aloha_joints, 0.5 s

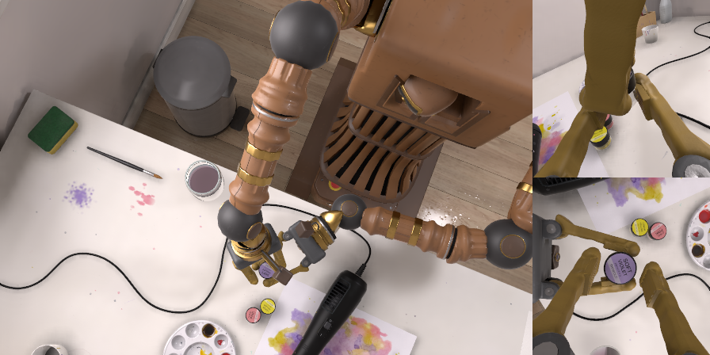R joints 143 3 1 90 25 -39 111, 567 -184 905, 26 32 -91, 76 -65 -1, 44. L joints 78 1 81 86 -14 54 98, 575 -183 869, 84 -53 -8, -53 -84 0, 23. Torso joints 254. Camera 575 -179 1910, -17 -7 -98, -39 92 0
[1.356, 0.025, 1.422, 1.494, -0.244, 0.936, 1.719, 0.23, 2.491, 0.051, 0.020, 1.567, 0.444, -0.689, 1.939, 0.44, 0.254]

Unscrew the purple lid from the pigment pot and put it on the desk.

[1.356, 0.026, 1.422, 1.495, -0.243, 0.936, 1.719, 0.00, 2.387, -0.229, -0.171, 1.315, 0.391, -1.033, 2.347, 0.44, 0.254]
